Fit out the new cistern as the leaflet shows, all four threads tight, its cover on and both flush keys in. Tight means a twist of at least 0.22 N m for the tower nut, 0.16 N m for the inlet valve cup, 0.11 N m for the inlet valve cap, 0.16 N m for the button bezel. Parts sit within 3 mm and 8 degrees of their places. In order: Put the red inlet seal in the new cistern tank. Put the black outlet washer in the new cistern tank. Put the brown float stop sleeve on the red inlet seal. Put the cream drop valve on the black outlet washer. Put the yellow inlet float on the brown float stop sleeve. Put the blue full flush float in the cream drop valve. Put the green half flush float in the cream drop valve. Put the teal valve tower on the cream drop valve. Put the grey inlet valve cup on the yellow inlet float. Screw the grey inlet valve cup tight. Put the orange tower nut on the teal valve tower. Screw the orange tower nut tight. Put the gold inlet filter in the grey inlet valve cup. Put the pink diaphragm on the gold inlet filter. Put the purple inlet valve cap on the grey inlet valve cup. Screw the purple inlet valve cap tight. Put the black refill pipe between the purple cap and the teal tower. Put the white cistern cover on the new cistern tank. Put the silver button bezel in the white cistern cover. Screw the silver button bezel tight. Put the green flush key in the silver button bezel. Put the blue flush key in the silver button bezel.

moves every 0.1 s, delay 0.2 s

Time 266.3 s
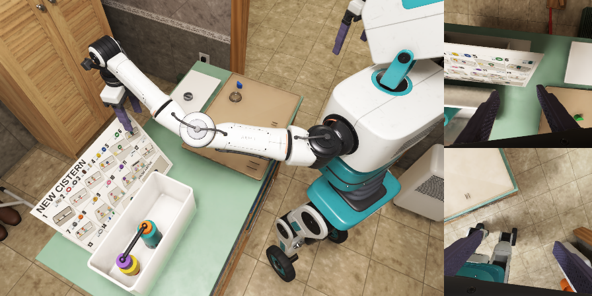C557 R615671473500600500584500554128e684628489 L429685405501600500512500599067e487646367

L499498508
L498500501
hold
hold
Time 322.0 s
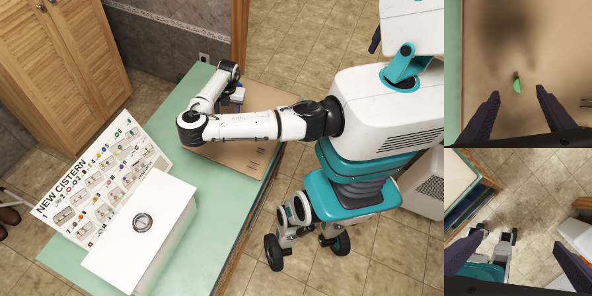C557 R648671469500600500598500522128e719628460 L505739444500600501598501479065e481662373

L499522501
L499518500
L500514500
L500509500
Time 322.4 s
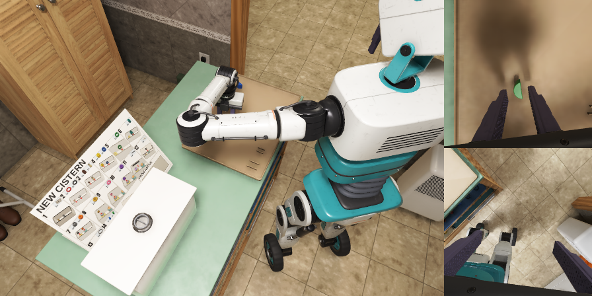C557 R648671469500600500598500522128e719628460 L504749444500600500598500480037e481664375

hold
hold
L500500500
hold
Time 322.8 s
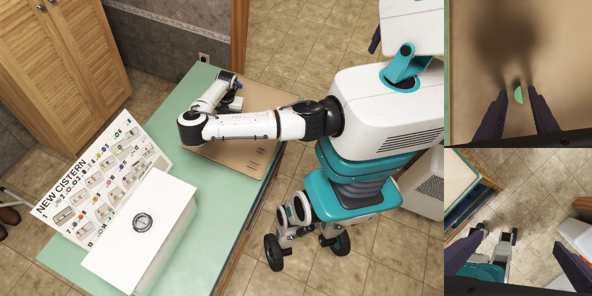C557 R648671469500600500598500522128e719628460 L504752444500600500598500480037e481664375

L500500500500500500463
hold
hold
hold
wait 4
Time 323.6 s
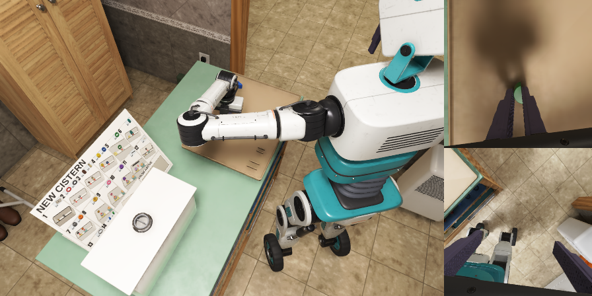C557 R648671469500600500598500522128e719628460 L504752444500600500598500480014e481664375

L499494499
L498483496500499500500
L494475488500496500500
L488471476500491500500
L483472466499488499500
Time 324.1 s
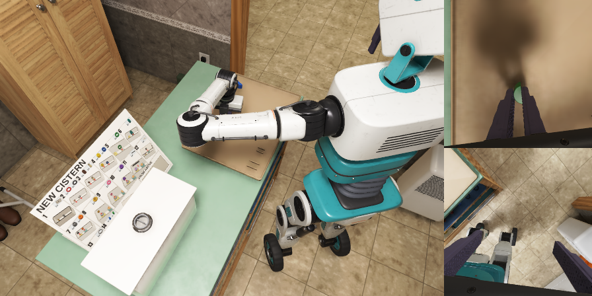C557 R648671469500600500598500522128e719628460 L503747443500600501598500482014e481662371

L480475461499487499500e508483454
L479477459499486500500e512488453
L479477459499485500500e517487453
L479478459499486500500e519488458
